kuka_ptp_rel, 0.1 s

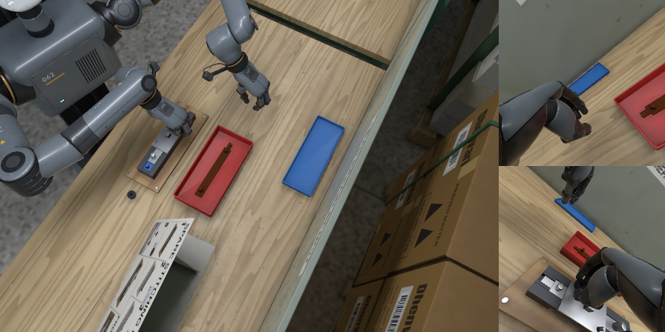R joints 97 33 -73 110 -116 82 -97, 406 132 68, 0 0 -100, 95 31 0, 15, tips 16 32 123, 25 64 124, 6 63 124, -14 43 56. L joints 53 105 -41 114 -99 68 -130, 519 330 125, 0 0 -100, -95 -31 0, 17, tips 17 -30 124, 25 -63 124, 6 -64 125, -13 -40 67. Torso joints 484. Base. Camera 932 -127 1140, -25 28 -93, 69 72 3

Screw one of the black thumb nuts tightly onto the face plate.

R: PTP_REL {A1 0.03, A2 -0.01, A3 0.04, A4 -0.04, A5 0.05, A6 0.03, A7 -0.04}
R: GRIP(15.2)
R: SET_thumb({thumb_x -0.6, thumb_y -4.5, thumb_z 1.0})
R: SET_index({index_x 0.0, index_y 3.5, index_z 0.9})
R: SET_middle({middle_x 0.0, middle_y 2.0, middle_z 0.5})
L: GRIP(17.2)
